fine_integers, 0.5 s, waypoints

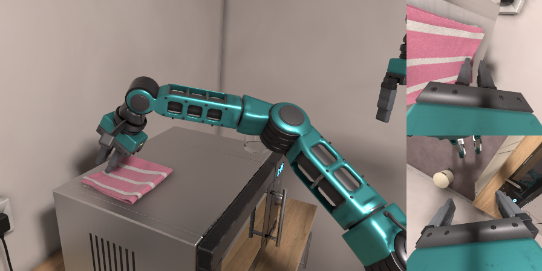R 282 29 452, 0 0 -100, 0 100 0, 94. L 466 676 318, 36 39 -85, 57 63 53, 20. Camera -246 671 656, 89 -29 -36, -30 -95 3
28179,2875,45190,-6,31407,35,9400,46615,67603,31799,10156,26539,7572,2017

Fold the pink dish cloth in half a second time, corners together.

28184,2901,45188,-5,31411,24,9400,46931,66319,36606,10136,26502,7607,2016
